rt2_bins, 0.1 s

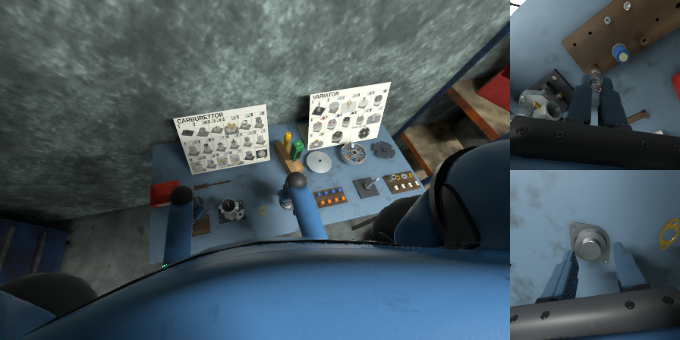R 346 -216 55, 0 0 -100, -12 99 0, 47. L 352 178 95, 0 0 -100, 70 71 0, 15. Base. Camera 93 -13 930, 45 -9 -89, -20 -98 0

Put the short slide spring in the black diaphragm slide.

0 128 128 128 128 128 128 127 128 125 135 128 128 128 231 128 128 128
